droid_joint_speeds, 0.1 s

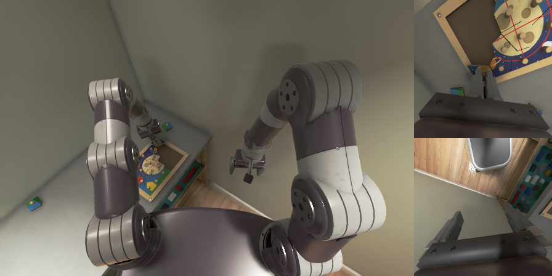R joints -14 17 27 123 0 13 14, 328 -123 922, 0 0 -100, 0 100 0, 94. L joints 15 72 -10 89 14 33 -5, 514 284 814, -1 -14 -99, -38 92 -13, 11. Torso joints 738. Base. Camera 14 5 1602, 56 3 -83, 6 -100 0

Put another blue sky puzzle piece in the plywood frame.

[0.00, 0.00, 0.00, 0.00, 0.00, 0.00, 0.00, 0.00, 0.00, 0.05, 0.01, -0.04, 0.01, -0.02, -0.01, 1.00, 0.000, 0.000, 0.000, 0.00]
